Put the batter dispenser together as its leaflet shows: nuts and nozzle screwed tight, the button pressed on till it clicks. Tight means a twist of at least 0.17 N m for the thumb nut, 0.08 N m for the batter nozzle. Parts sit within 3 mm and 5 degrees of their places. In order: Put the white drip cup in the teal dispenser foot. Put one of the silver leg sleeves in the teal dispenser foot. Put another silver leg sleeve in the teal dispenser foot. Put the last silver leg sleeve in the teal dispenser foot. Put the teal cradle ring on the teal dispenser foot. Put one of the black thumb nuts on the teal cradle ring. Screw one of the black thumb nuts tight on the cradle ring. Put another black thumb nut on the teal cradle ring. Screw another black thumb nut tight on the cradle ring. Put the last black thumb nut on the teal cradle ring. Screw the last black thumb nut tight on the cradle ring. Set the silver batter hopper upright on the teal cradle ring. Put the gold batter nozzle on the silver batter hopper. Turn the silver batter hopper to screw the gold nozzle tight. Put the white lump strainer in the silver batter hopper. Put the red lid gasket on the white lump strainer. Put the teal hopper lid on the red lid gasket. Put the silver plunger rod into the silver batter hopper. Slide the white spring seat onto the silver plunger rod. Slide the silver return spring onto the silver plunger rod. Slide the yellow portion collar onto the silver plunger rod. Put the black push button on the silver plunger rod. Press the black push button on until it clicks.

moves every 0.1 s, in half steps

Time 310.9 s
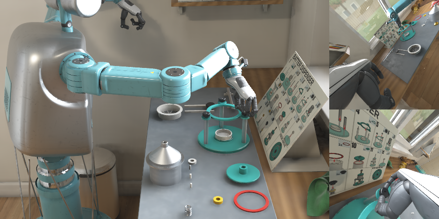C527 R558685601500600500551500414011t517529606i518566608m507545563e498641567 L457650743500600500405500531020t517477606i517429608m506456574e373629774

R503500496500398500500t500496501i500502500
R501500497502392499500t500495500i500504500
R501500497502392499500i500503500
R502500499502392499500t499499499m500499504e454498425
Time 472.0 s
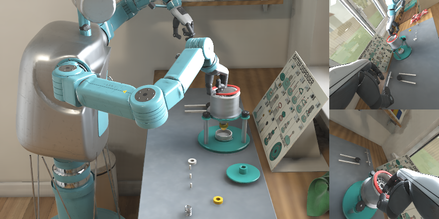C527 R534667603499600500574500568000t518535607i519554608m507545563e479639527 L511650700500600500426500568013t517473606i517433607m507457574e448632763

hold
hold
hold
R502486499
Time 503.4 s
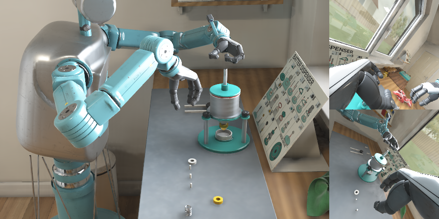C527 R504650555500600500579500561037t515521624i523573626m507573625e437635499 L537637606450525417414500551023t517480606i517427607m506456574e495653710

L435498419528508476500i500499500
L439508422528508476500t500501500
L447526433530508475500e509448461
L456544446531508477500e506458463
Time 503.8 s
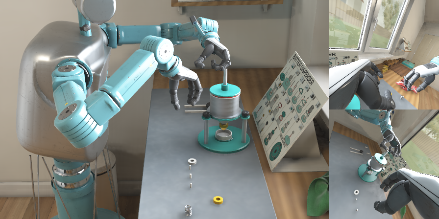C527 R504650555500600500579500561037t515521624i523573626m507573625e437635499 L524640590453551428418504557024t516480606i516426607m506456574e498642702

L466568461529508478500e505478466
L474586468528508476500e503492471
L480596474530508475500
L482596478530508475500
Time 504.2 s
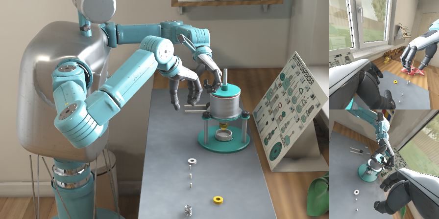C527 R504650555500600500579500561037t515521624i523573626m507573625e437635499 L518658584459572444422505562025t516481606i516426607m506456574e499639695

L483596480529508478500
L483598477529508478500
L484600474530508475500e497502447
L483602473530508475500e494502442
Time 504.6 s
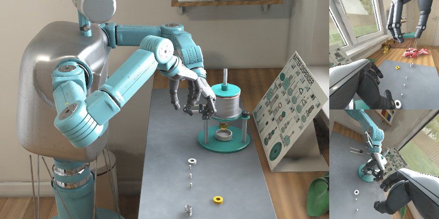C527 R504650555500600500579500561037t515521624i523573626m507573625e437635499 L515680579470588464427503568025t516481606i516426607m506456574e499640686

L483600475530508475500e492522441
L484598479529508478500e487550441
L486582482524508481500e485554454
L489558488517506484500e486544464
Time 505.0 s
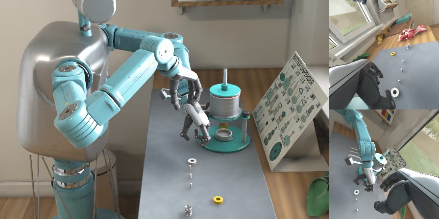C527 R504650555500600500579500561037t515521624i523573626m507573625e437635499 L512700576483597484432500573025t516481606i516426607m506456574e496648674

L493530495509502491500e492524481
hold
L500502500
hold
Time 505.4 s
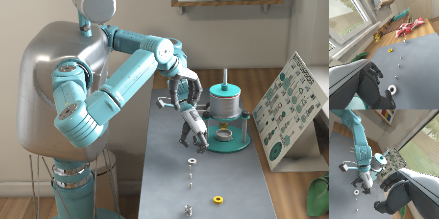C527 R504650555500600500579500561037t515521624i523573626m507573625e437635499 L511704575487598488432500574025t516481606i516426607m506456574e495651672

L500504500
L498520501
L498538501e492532497
L501546502e489544497
